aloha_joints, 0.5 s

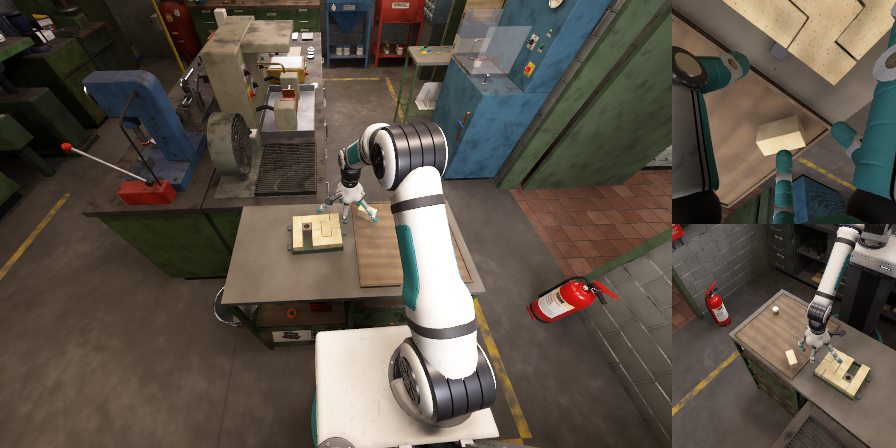R joints -8 47 87 0 47 24, 660 88 134, -1 0 -100, 96 -28 -1, 96, tips 0 -56 146, 110 -35 132, 33 45 146, -33 45 146, -113 -37 129. Torso joints 805. Base. Camera 18 182 893, 60 -4 -80, -7 -100 0
[-0.142, 0.815, 1.512, 0.006, 0.818, 0.424, 0.61, 0.000, -0.056, 0.146, 0.110, -0.035, 0.132, 0.033, 0.045, 0.146, -0.033, 0.045, 0.146, -0.113, -0.037, 0.129, 0.805, 0.000, 0.000, 0.000]

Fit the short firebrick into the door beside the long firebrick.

[-0.019, 0.925, 1.311, 0.001, 0.901, 0.548, 0.48, 0.000, -0.046, 0.146, 0.111, -0.036, 0.130, 0.027, 0.038, 0.146, -0.027, 0.038, 0.146, -0.110, -0.036, 0.131, 0.805, 0.000, 0.000, 0.000]
